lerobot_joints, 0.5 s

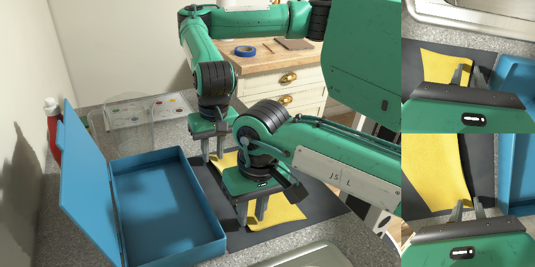R joints 89 25 -92 100 -91 88 -8, 559 -53 24, 0 -1 -100, 99 -12 0, 27. L joints 84 37 -86 102 85 -92 -32, 580 151 25, 1 1 -100, 99 -12 1, 27. Torso joints 606. Base. Camera 825 454 485, -34 -75 -57, -90 43 -2
{"right_j1.pos": 89.5, "right_j2.pos": 25.3, "right_j3.pos": -92.5, "right_j4.pos": 100.4, "right_j5.pos": -91.3, "right_j6.pos": 88.0, "right_j7.pos": -8.2, "right_grip.pos": 25, "left_j1.pos": 84.3, "left_j2.pos": 37.1, "left_j3.pos": -85.5, "left_j4.pos": 102.3, "left_j5.pos": 84.9, "left_j6.pos": -92.2, "left_j7.pos": -31.9, "left_grip.pos": 24, "t1.pos": 606.4, "forward.pos": 0.0, "left.pos": 0.0, "turn_left.pos": 0.0}

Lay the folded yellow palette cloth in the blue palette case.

{"right_j1.pos": 91.3, "right_j2.pos": 25.1, "right_j3.pos": -91.1, "right_j4.pos": 99.3, "right_j5.pos": -89.3, "right_j6.pos": 89.9, "right_j7.pos": -9.1, "right_grip.pos": 35, "left_j1.pos": 86.0, "left_j2.pos": 36.4, "left_j3.pos": -84.1, "left_j4.pos": 101.0, "left_j5.pos": 86.7, "left_j6.pos": -94.3, "left_j7.pos": -32.6, "left_grip.pos": 35, "t1.pos": 606.4, "forward.pos": -0.1, "left.pos": 0.1, "turn_left.pos": 0.0}
